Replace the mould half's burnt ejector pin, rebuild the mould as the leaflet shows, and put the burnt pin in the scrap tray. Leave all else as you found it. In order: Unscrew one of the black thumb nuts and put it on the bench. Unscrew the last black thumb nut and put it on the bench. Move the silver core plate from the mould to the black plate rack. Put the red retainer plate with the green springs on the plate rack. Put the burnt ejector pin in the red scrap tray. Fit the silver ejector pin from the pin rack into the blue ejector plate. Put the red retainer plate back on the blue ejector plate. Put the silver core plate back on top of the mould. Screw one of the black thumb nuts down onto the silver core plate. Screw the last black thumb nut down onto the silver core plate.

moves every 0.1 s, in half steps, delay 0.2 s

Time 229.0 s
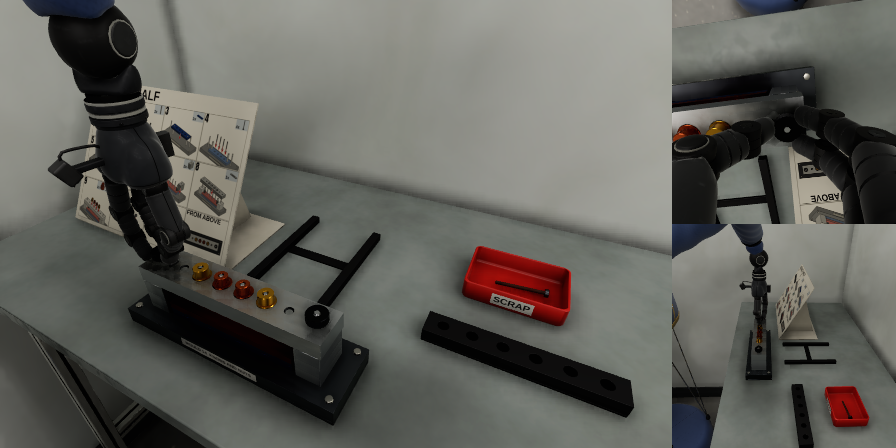C533 R438577359500600500429500570016t500480676i515519678m485519678e521452301

R496496499501594498500t500510496m500492497e508516503
R496494499500566500500t500504499i500496499m500497499
R496490499500530500500t500499500i500501500m500501500
R497490500500508500500t500498500i500502500m500502500
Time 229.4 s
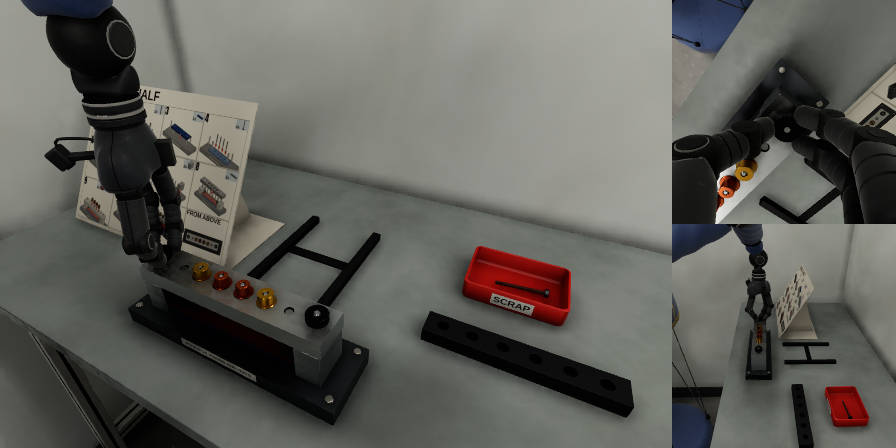C533 R437577358500600500492500600016t500480676i515519678m485519677e523455302

Rt500498500i500503500m500503500
Rt500497500i500504500m500504500
Rt500492499i500509499m500508500
Rt500492500i500508500
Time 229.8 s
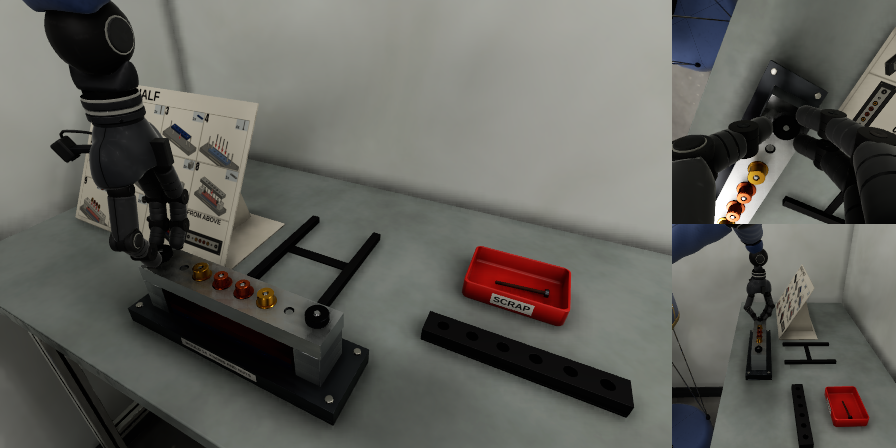C533 R437576358500600500506500600020t500477677i515521678m485520678e523456302

R497498498500486500500i500505500m500505500
R498498499500450500500m500503500e497492498
R498498499501418498500
R499498502501404498500e492486497
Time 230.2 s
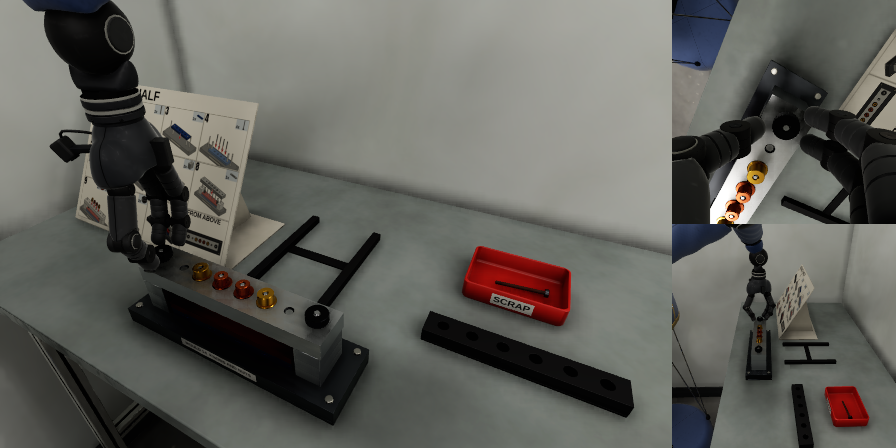C533 R437576358500600500502500600036t500470677i515529678m485528678e523456302

R499498502498400499500
R499496502498400499500e494486495
R500498500500402500500
R500498500500402500500e495486493
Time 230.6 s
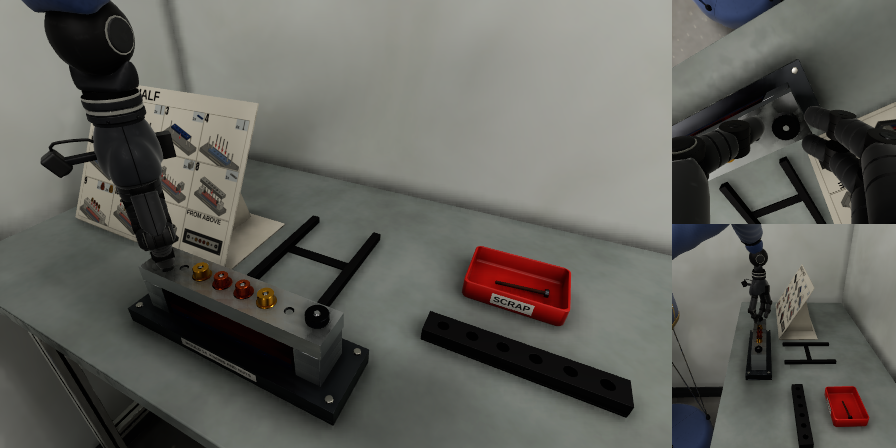C533 R437577359500600500448500586038t500469677i515529678m485530678e521452301

R499498502500402500500
R496496502500402500500e492484497
R496498502500402500500
R498496503500400500500e491482495
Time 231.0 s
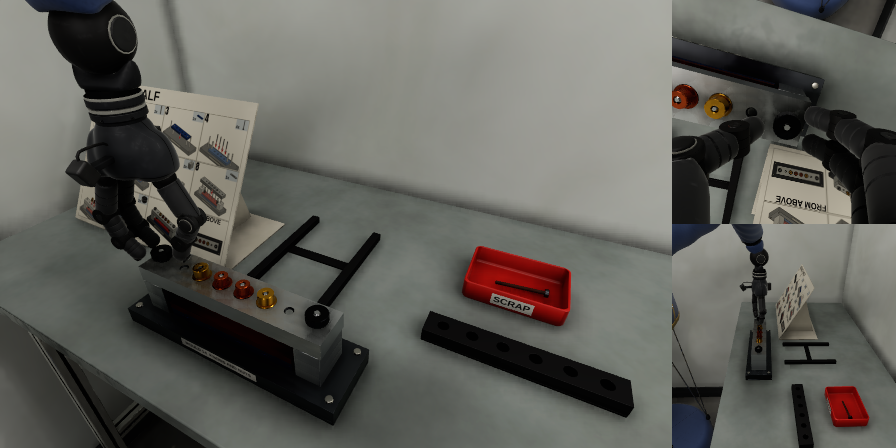C533 R438576359500600500402500520038t500469677i515529678m485530678e519449300

R497498500500400500500
R496498499501402498500e490484497
R496498499501402498500
R496496502500402500500e488484496
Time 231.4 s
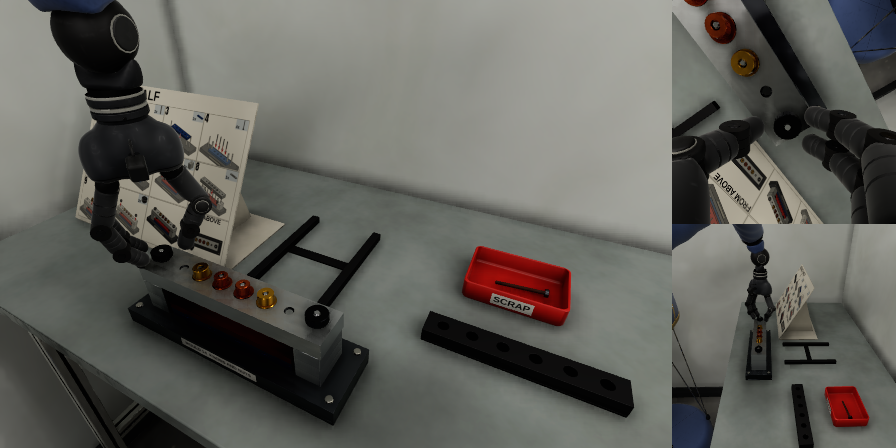C533 R437576360500600500414500450038t500469677i515529678m485530678e517445300

R494498501500402500500
R496498499500402500500e488482496
R496498499500402500500
R496496499500402500500
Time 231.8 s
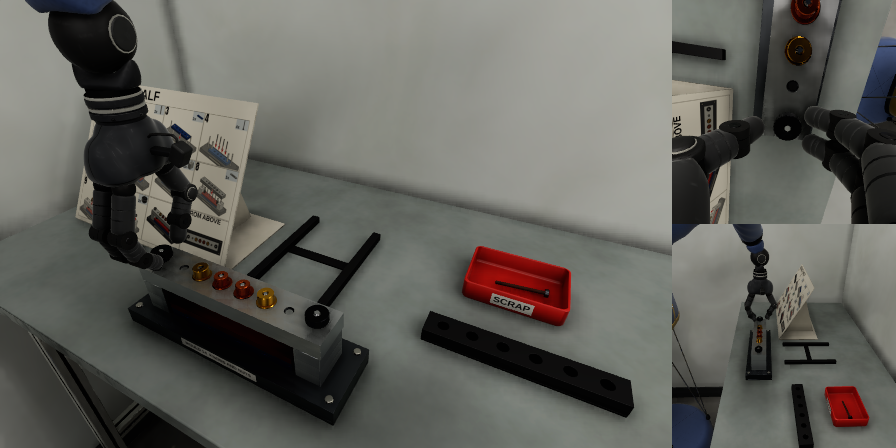C533 R437576360500600500460500408038t500469677i515529678m485530678e514441299

R494498498500400500500e488484496
R494498498500400500500
R497498498500402500500e485482496
R496496499500402500500
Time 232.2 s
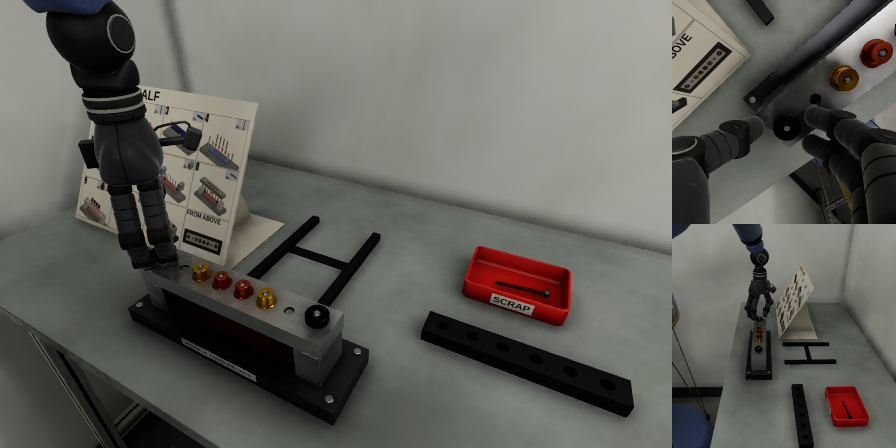C533 R436576359500600500540500408038t500469677i515529678m485530678e511437299

R497498498500402500500
R495498496500402500500e488484496
R495498496500402500500
R495496496500402500500e485480493
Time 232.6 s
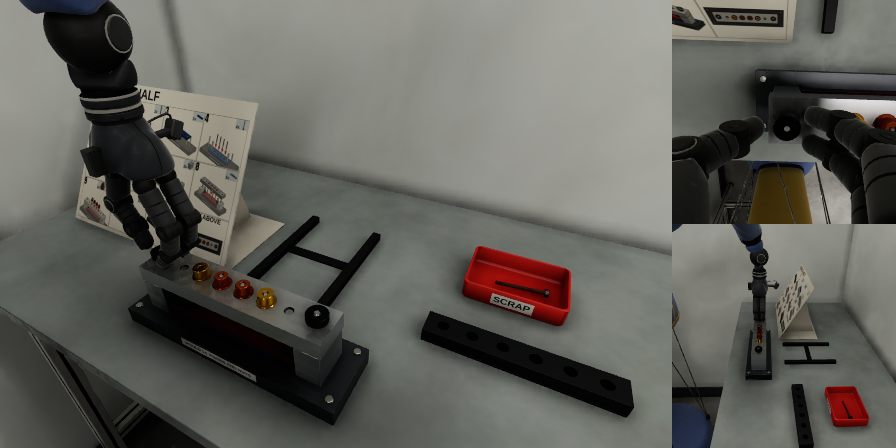C533 R436577359500600500591500458038t500469677i515529678m485530678e507433298

R498498496500402500500
R500496497500400500500e486482492
R500498497500402500500
R500498497500402500500e487484495
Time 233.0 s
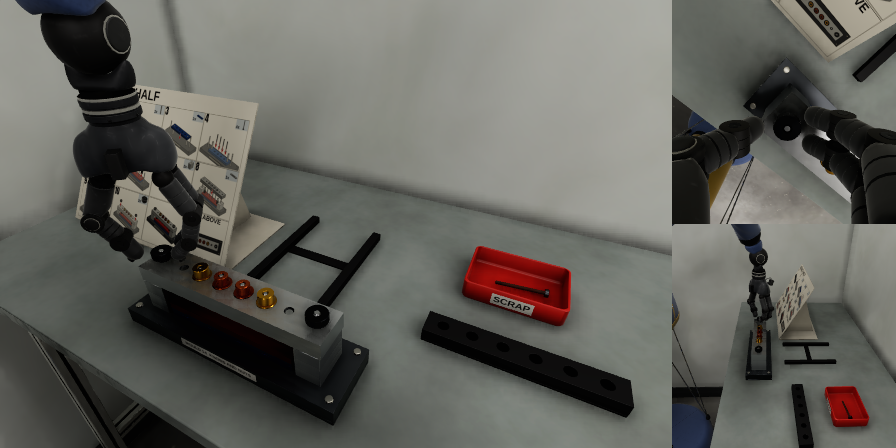C533 R436576359500600500596500529038t500469677i515529678m485530678e503428297

R498500499500418500500t500507500i500493500m500494500
R498502499500452500500t500512500i500488500m500489500
R497506498500482500500t500512500i500488500m500489500
Rt500511500i500489500m500489500
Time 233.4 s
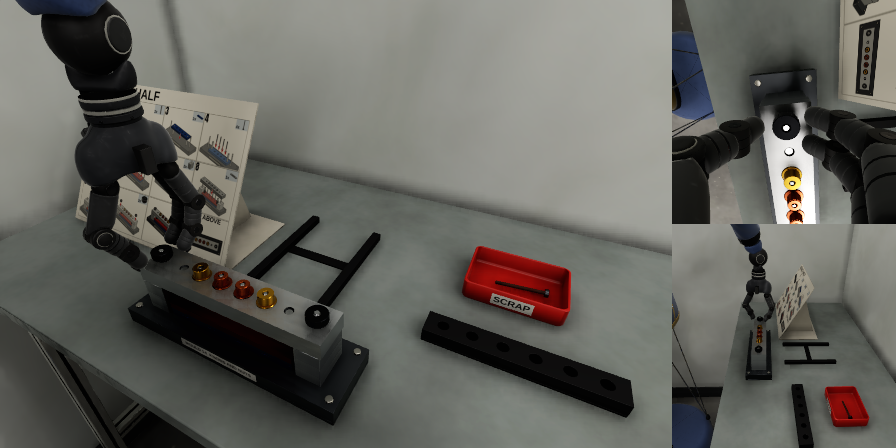C533 R437577358500600500556500583036t500470677i515528678m485529678e500424296

Rt500501499i500498499m500500499
Rt500506497i500495497m500497498
Rt500512494i500491495m500493496
R497498500500516500500t500514494i500488496m500490497
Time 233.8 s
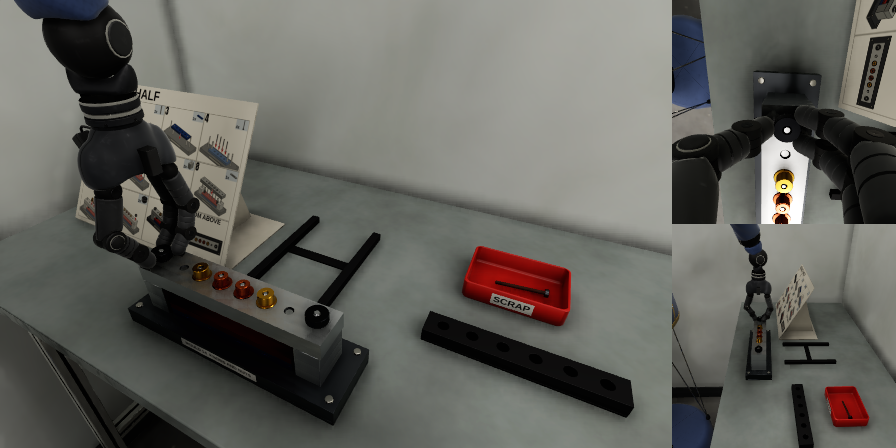C533 R437577358500600500548500587018t500479678i515520679m485520679e500425296

R497496500500552500500e510510503
R496496502500584500500t500511496i500490497m500492498
R496496502500596500500t500510496i500492497m500494498
R496496502500598500500t500512495i500490496m500492497e519520505
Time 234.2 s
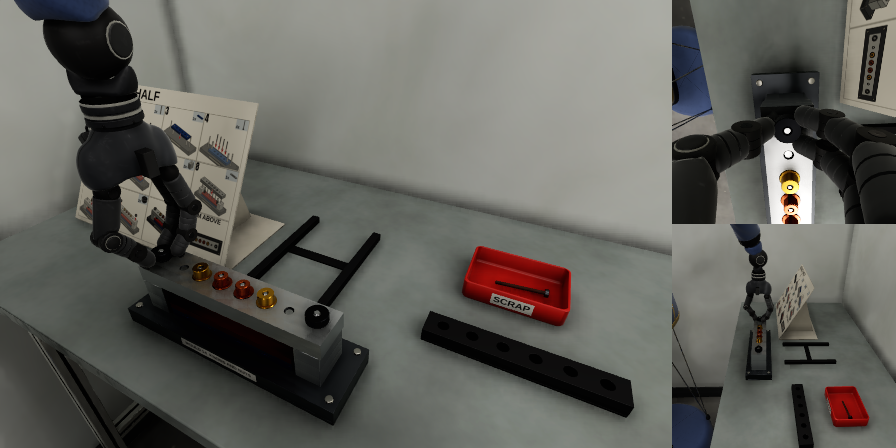C533 R437578358500600500562500578016t500480676i515519678m485520677e500426296

R496496502500598500500t500514495i500489496m500491497
R497496500501600498500
R497496500501600498500e518522506
R497496500500598500500
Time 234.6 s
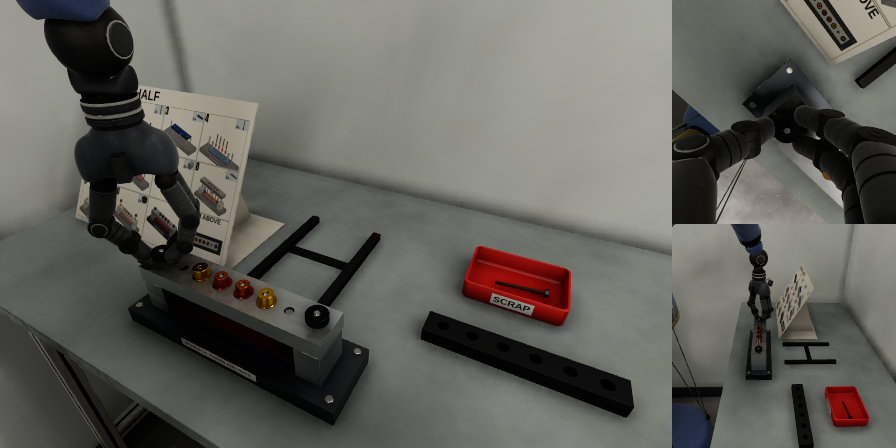C533 R436578359500600500598500518016t500480676i515519678m485520677e504430297

R497498500500598500500e518520504
R498498499500600500500
R498496499500600500500e516520505
R498496499500598500500
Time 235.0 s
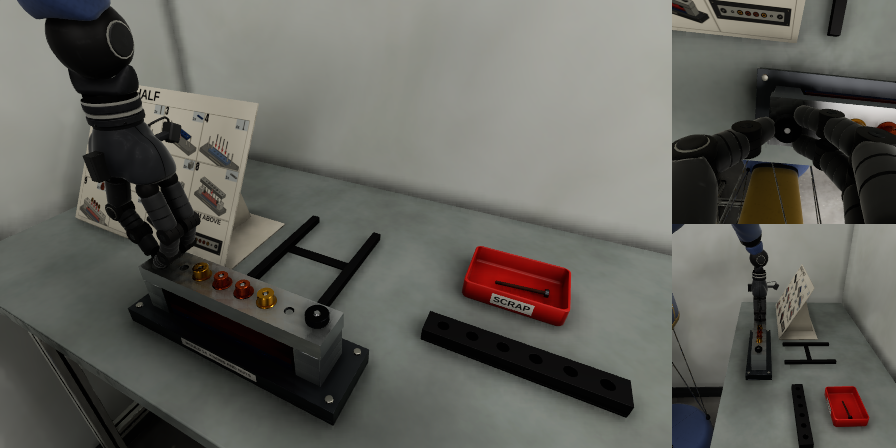C533 R436578359500600500585500448016t500480676i515519678m485520677e508434298

R498496499500598500500
R498496499500598500500e518522504
R498496499500598500500
R498496499500600500500e513520503
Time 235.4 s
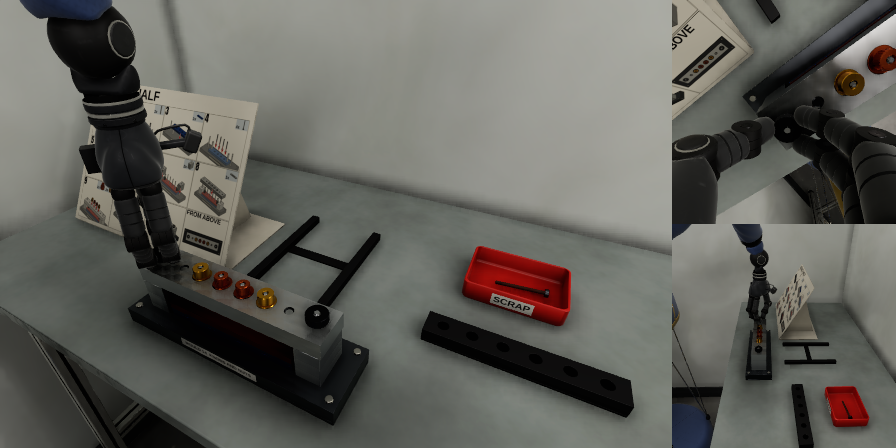C533 R437578360500600500529500404016t500480676i515519678m485519677e512438299

R498498499500600500500
R498498499500598500500
R497496498500598500500e515520504
R497498498500600500500
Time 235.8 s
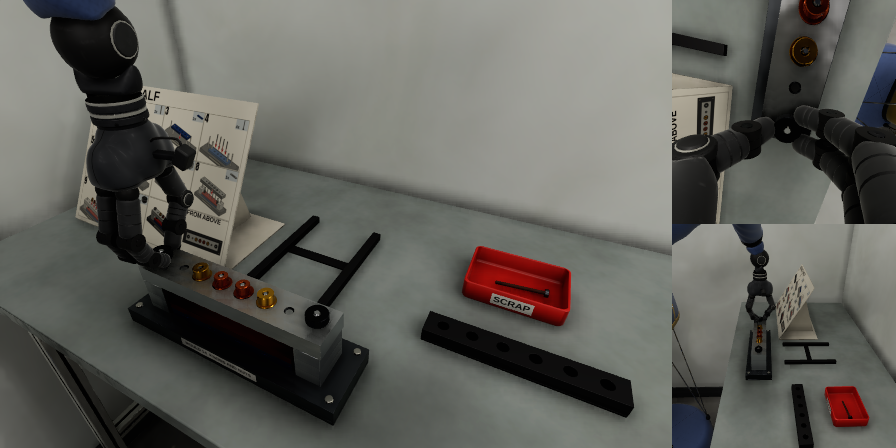C533 R437578360500600501458500409016t500480676i515519678m485519677e515442300

R497498498500600500500e513520503
R497496498500598500500
R497496498500598500500e510520503
R496496499500598500500
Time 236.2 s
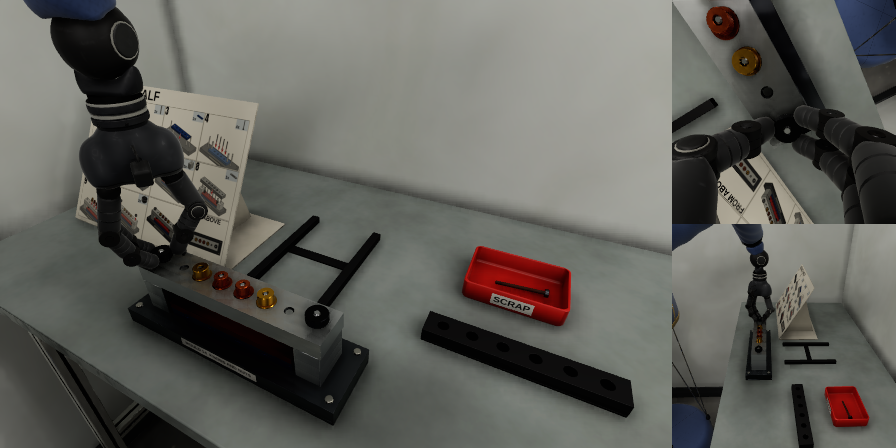C533 R437578359500600501408500461016t500480676i515519678m485519677e518446300

R494496498500598500500e512520504
R494496498500600500500
R494496498500600500500e512518501
R496496499500598500500
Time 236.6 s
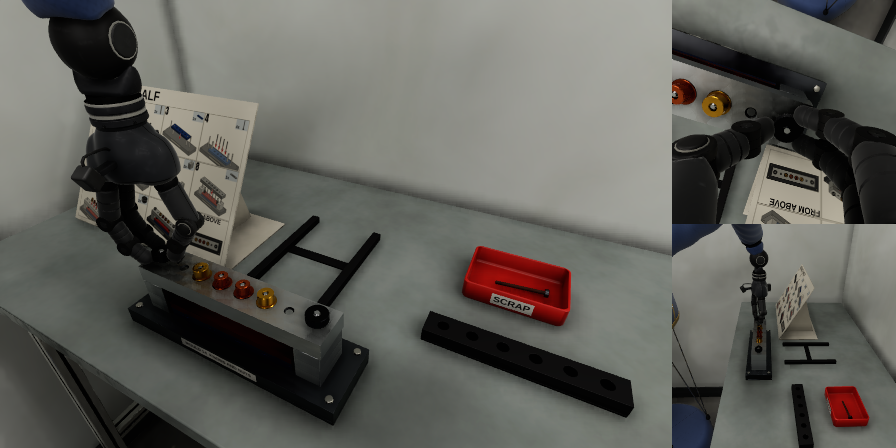C533 R438578359500600500405500531016t500480677i515518678m485519677e520450301

R494496501500598500500e512518501
R494496501500598500500
R494496501500598500500e510518503
R494496501500584500500t500509497i500494498m500495499
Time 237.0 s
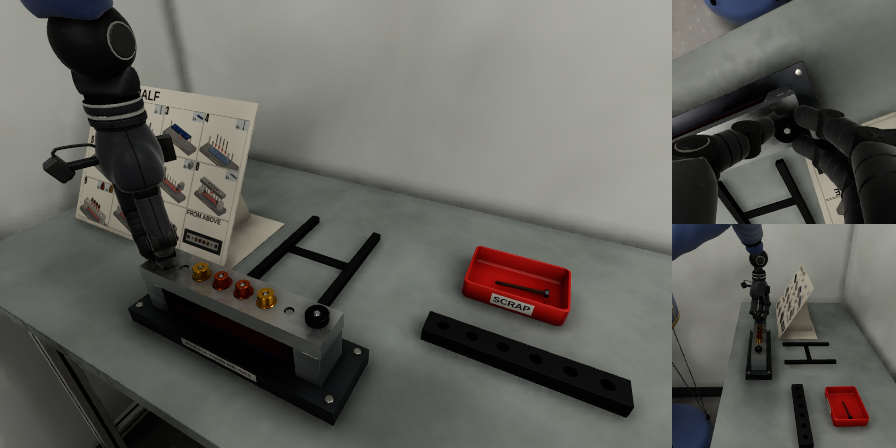C533 R437578358500600500450501587016t500480677i515518678m485519677e521453302

R494492501501548498500t500501500i500499500m500499500
R497490500501518498500t500499500i500501500m500501500
R497492500t500498500i500502500m500502500
Rt500497499i500504499m500504499
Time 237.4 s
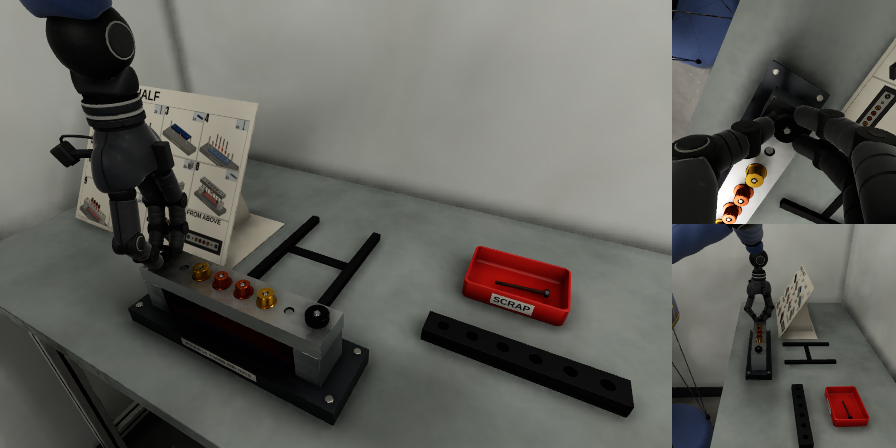C533 R437578358500600499504501600017t500479677i515519678m485520678e522456303

Rt500494499i500507499m500507499
Rt500491499i500509500m500508500
R496498499500496500500t500493500
R498498499500468500500t500497500
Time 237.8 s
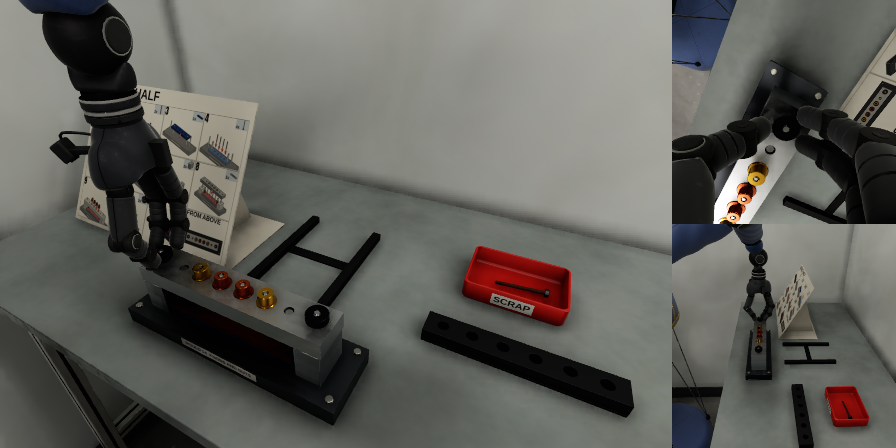C533 R437577358501600500506500600025t500475677i515523677m485523677e522456303

R498498499500432500500e501492493
R500498500500410500500
R500498500500402500500e495484493
R500498500500402500500
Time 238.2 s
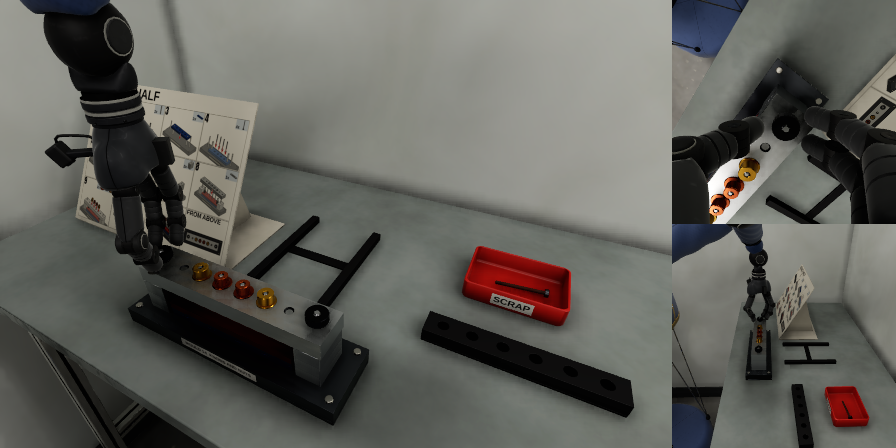C533 R437577359500600500482500598038t500469676i515529678m485529678e522455302

R500496500500402500500e495486493
R500498500500402500500
R499498502500402500500e492486497
R496498502500400500500
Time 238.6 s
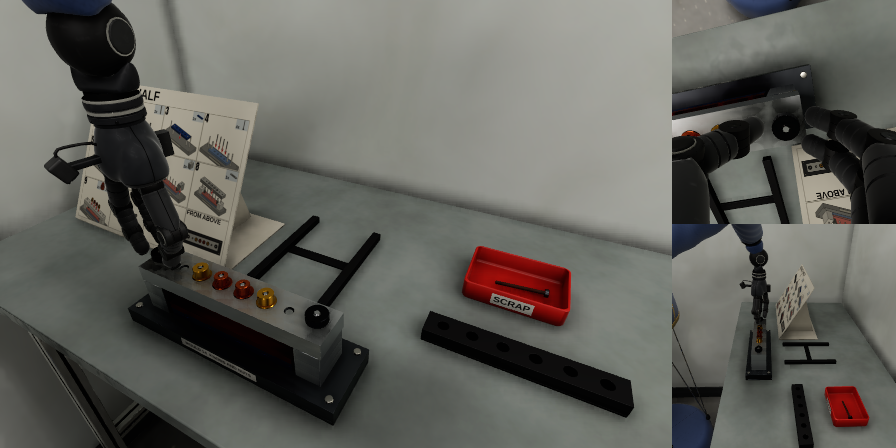C533 R437577359500600500421500562038t500469676i515530678m485529678e521451301

R496496502500400500500e490484497
R497498500500402500500
R497496500501402498500e490484497
R496496502501402498500
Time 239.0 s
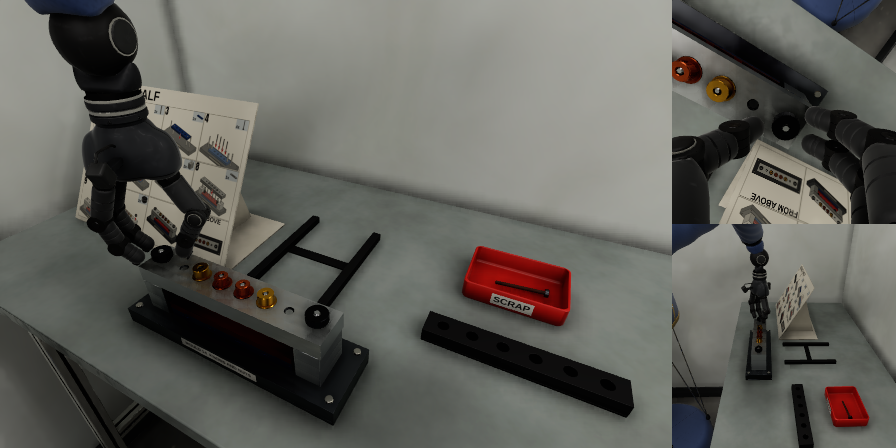C533 R437577359500600500400500493038t500469676i515530678m485529678e519448301

R496498502500402500500e487484497
R496498502500402500500
R497498500500402500500e488484496
R496498499500402500500
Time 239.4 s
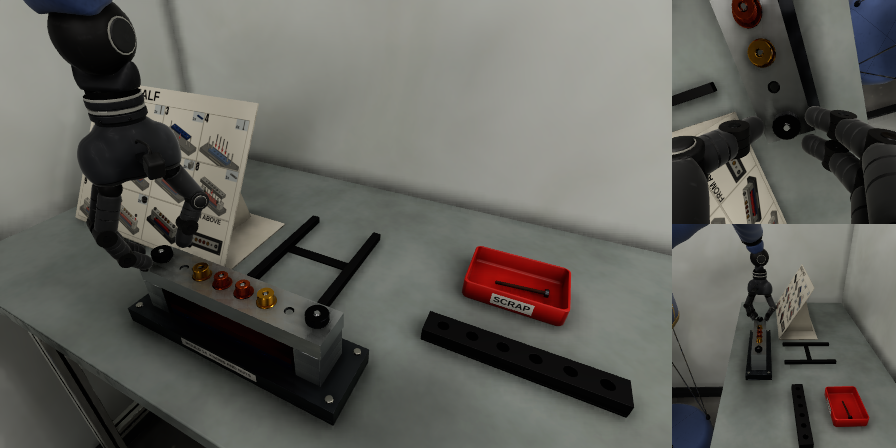C533 R437577360500600500430500429038t500469676i515530678m485529678e516444300

R496498499500400500500e488484499
R496498499500400500500
R496496499500402500500e485482496
R494498498500402500500
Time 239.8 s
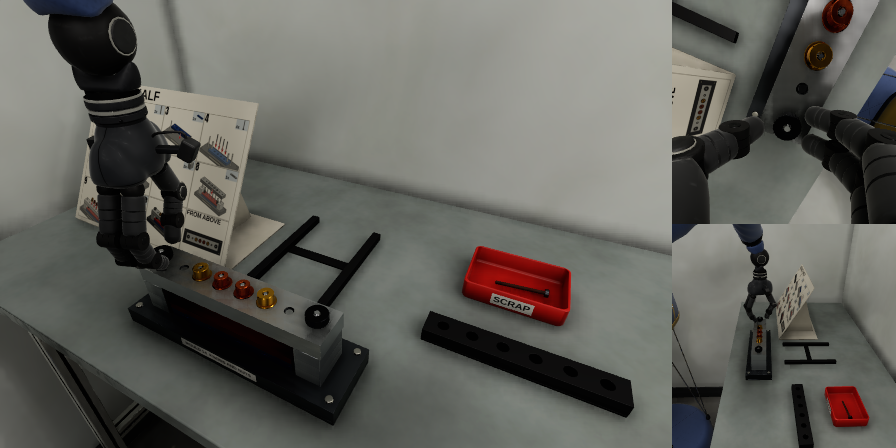C533 R437577360500600500495500400038t500469676i515530678m485529678e513440299

R495498496500402500500
R495498496500402500500e488484496
R497496498500402500500
R497496498500402500500e487482495
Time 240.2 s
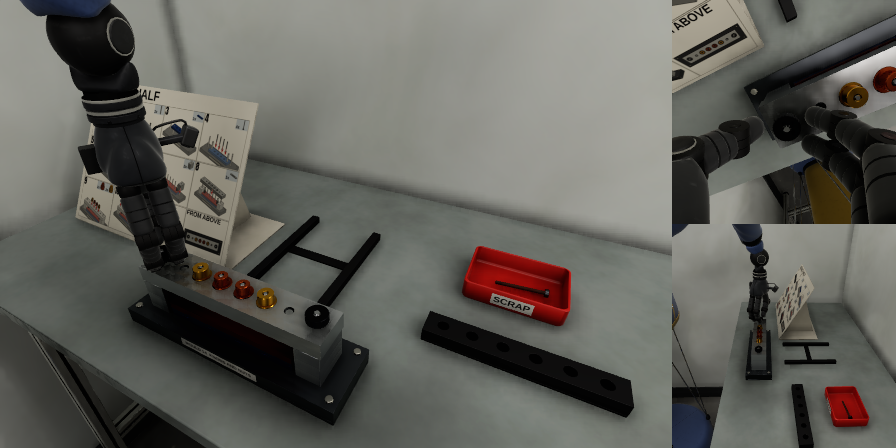C533 R436577359500600500555500417038t500469676i515530678m485529678e510436299

R495498496500402500500
R497498498500400500500e487482495
R497498498500402500500
R498498499500404500500e487484495
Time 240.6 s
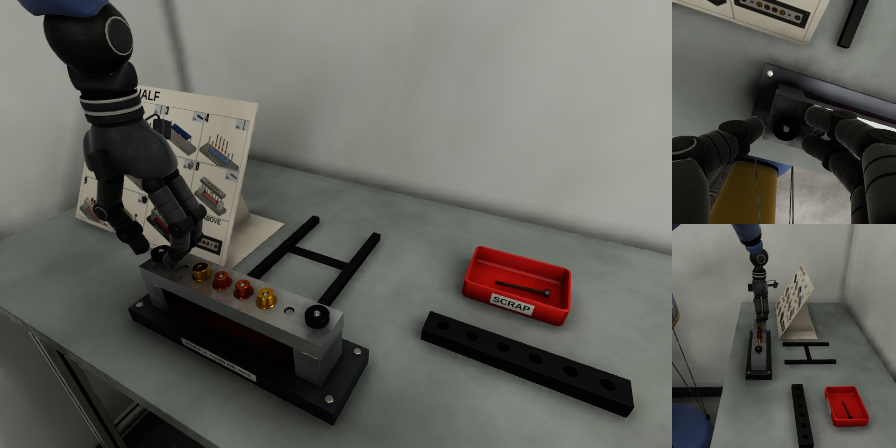C533 R436577359500600500599500483038t500469676i515530678m485529678e506431298

R498500499500426500500t500508500i500492500m500493500
R500502497500460500500t500512500i500488500m500489500
R498502499t500512500i500488500m500489500
Rt500510500i500489500m500489500
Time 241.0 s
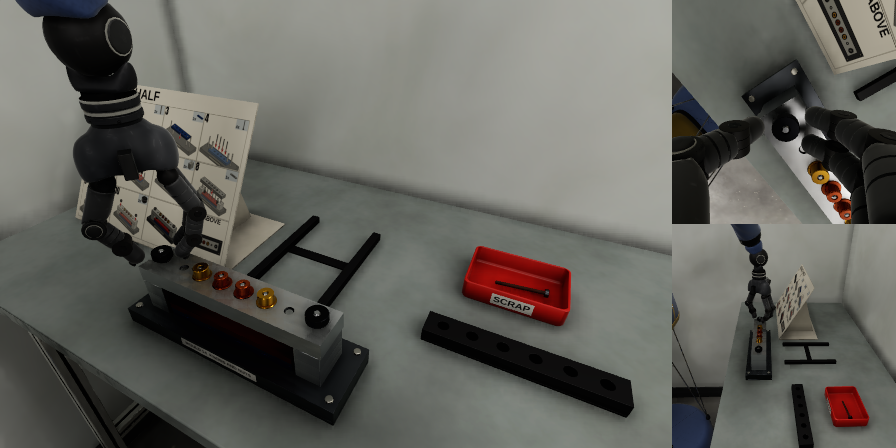C533 R437577359500600500588500547035t500470676i515529678m485528678e502428297

Rt500502498i500500499m500501499
R497500500500500500500t500507496i500497497m500498498
Rt500513493i500493495m500494496
Rt500513495i500492497m500493497
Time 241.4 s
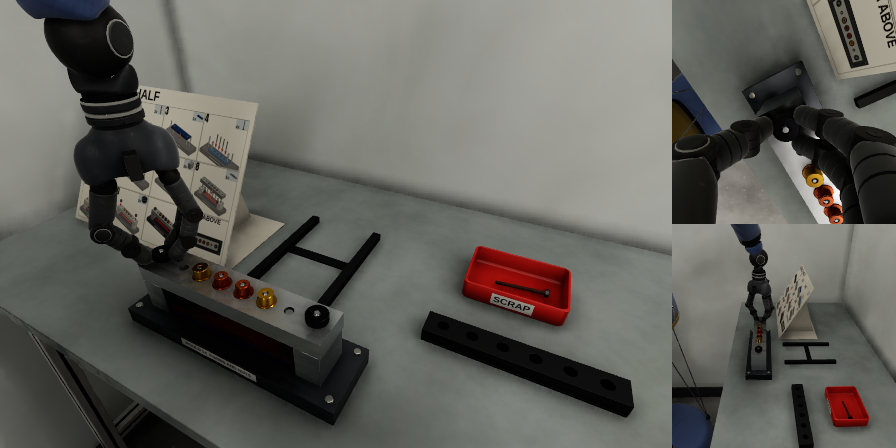C533 R437577359500600500585500552018t500478678i515519679m485519679e502428297

R497496500500522500500t500513495i500492497m500492497
R497496500500560500500i500492498m500492498e513512503
R498498503501588498500
R498498503501598498500
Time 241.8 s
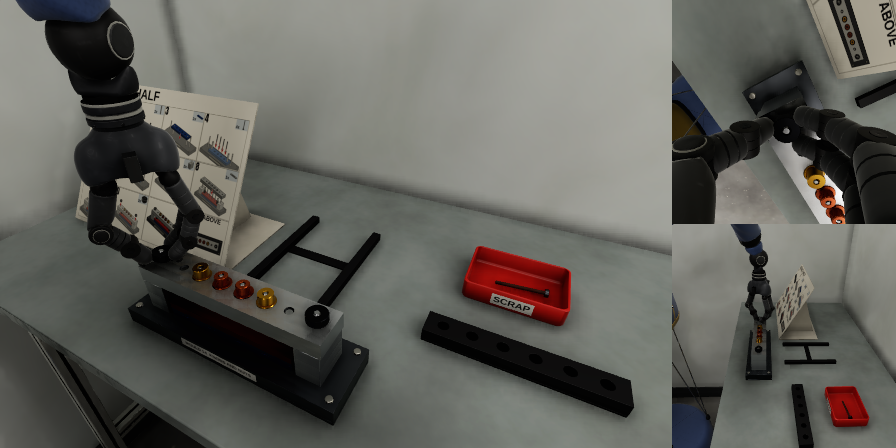C533 R436578359500600499588500548017t500480676i515519677m485519677e503428297

R498498503500600500500e522522504
R499498502500600500500
R499496502500598500500
R499496502500598500500e519522502
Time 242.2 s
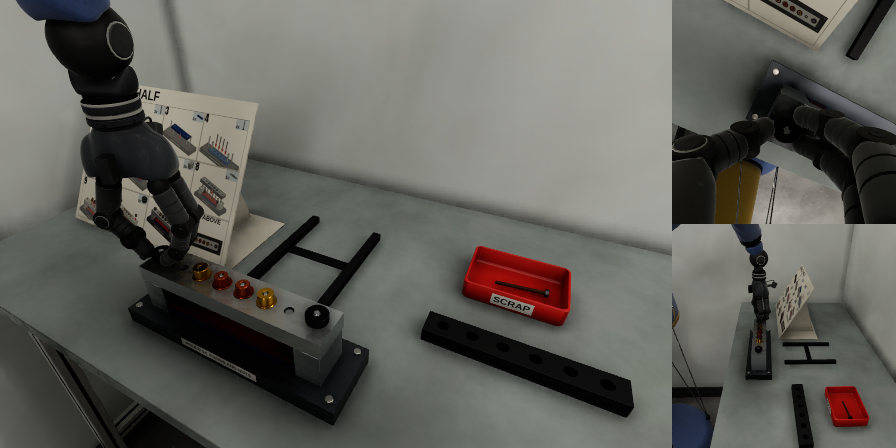C533 R436578359500600500598500482016t500480676i515518677m485519677e506432298

R499496502500598500500
R500496500501600498500
R500496500501600498500i500491497m500491497e518520504
R500498500500598500500
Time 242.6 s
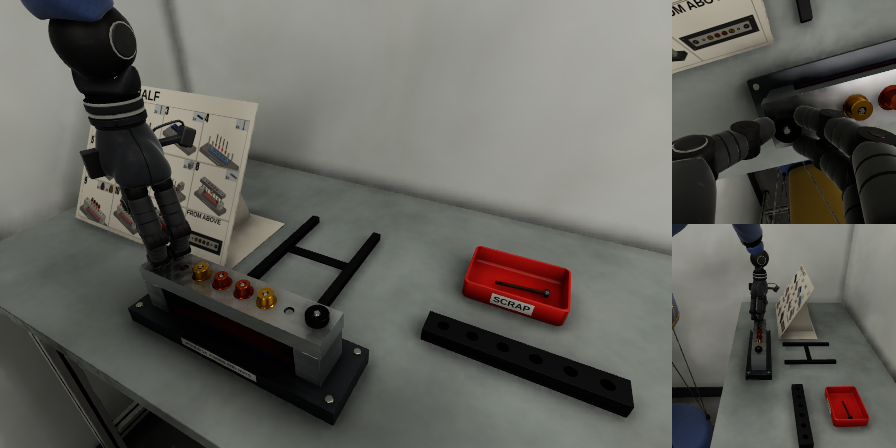C533 R436578359499600500562500421016t500480675i515519677m485520677e510436299

R500496500500598500500e516520502
R500496500500598500500
R498496499500600500500e516520502
R498496499500600500500t500512496i500491497
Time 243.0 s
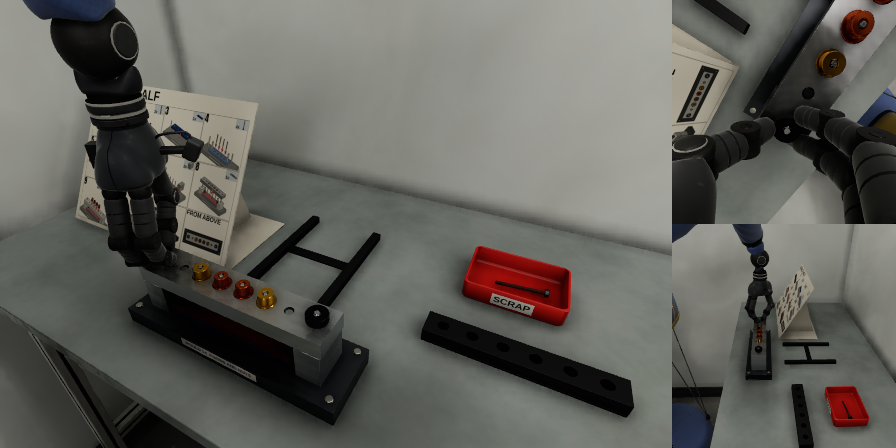C533 R437578360500600500493500400016t500480675i515519677m485520677e513441300

R500498497500598500500m500493498e513520503
R500498497500598500500
R497498498500600500500i500492497
R497498498498600499500t500511496e513522505
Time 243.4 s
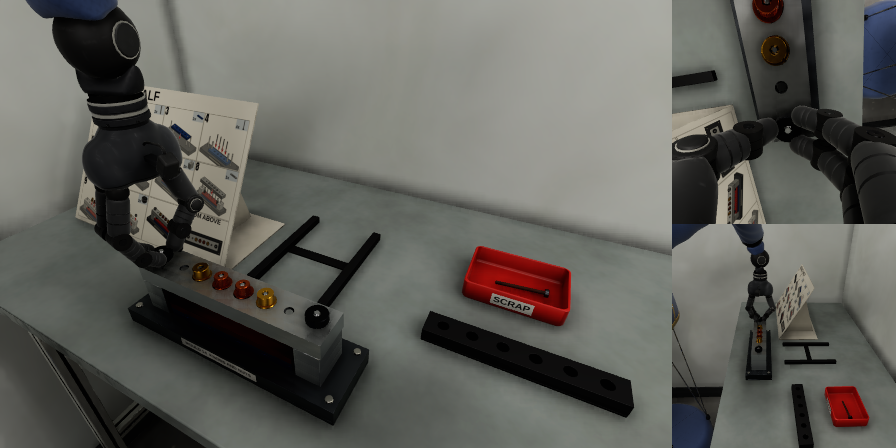C533 R437578360500600500429500430011t500483675i515517677m485517677e516444300

R497498498498598499500
R496498499500598500500e510518503
R496500499500600500500
R496500499500600500500e513520503
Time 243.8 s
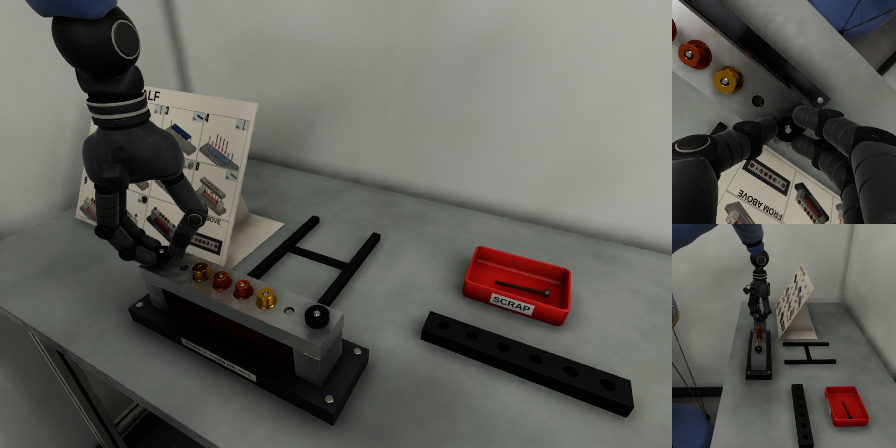C533 R438578359500600500400500495013t500482676i515518677m485518677e519448301

R499498502500478500500
hold
hold
hold
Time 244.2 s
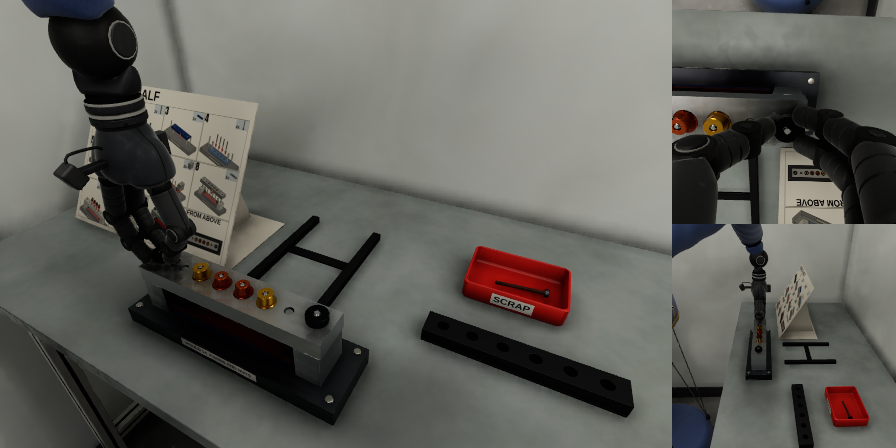C533 R438578359500600500409500542015t500481676i515518677m485520678e520451301

hold
Rt500510497i500492498m500494498
R496498499t500503499i500498499m500498499
R496496499t500499500i500501500m500501500
Rt500498500i500502500m500502500
Rt500497500i500503500m500503500
R497494498t500501500i500500499m500500499
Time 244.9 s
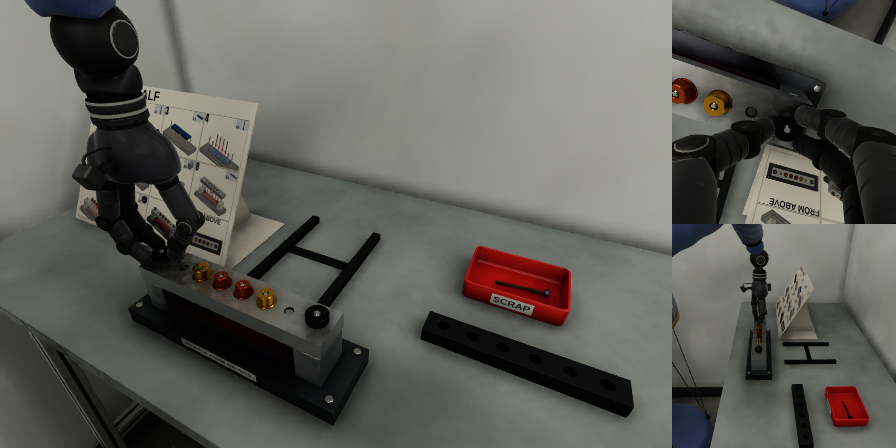C533 R438577359500600500402500522019t500479677i515521678m485520678e520450301

R497480498t500495500i500505500m500505500
R497464498t500487499i500514500m500514500e498478483
R499442494t500479500i500520501m500520501e497466472
R503426487t500497500i500502500m500502500e501460460
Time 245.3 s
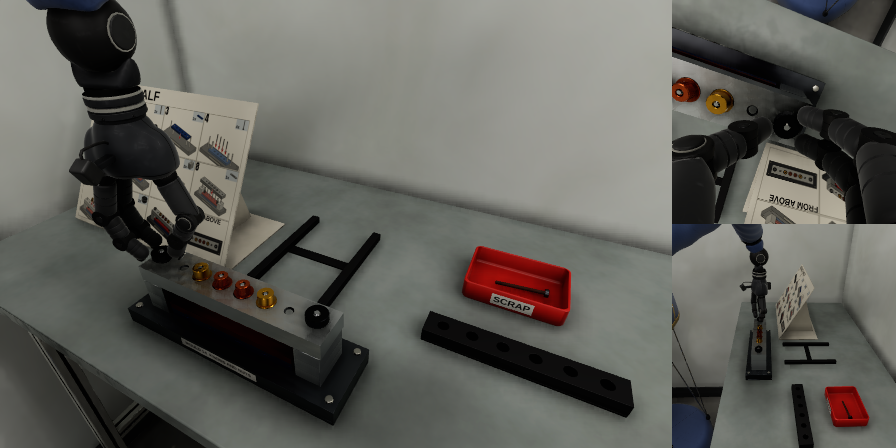C533 R438575359500600500402500522025t500475677i515524677m485523677e520449300

R507424468t500496500i500504500m500504500
R514430447t500491500i500509500m500509500
R521440430t500480500i500520500m500520500
R525444420t500475500i500525500m500526500
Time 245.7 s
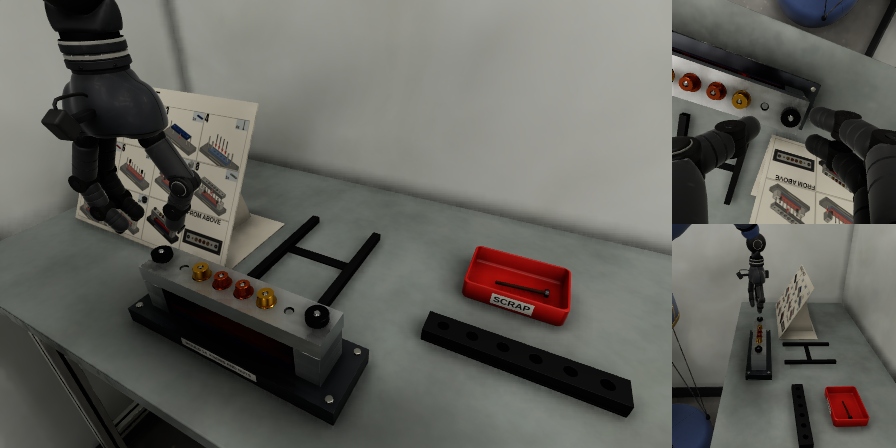C533 R439561354500600501402500522047t500464677i515535678m485534678e520441292

R524446417498500499500t500473500i500527500m500528500e532474413
R523446419t500477500i500523500m500524500e528474410
R521448425
R519452434
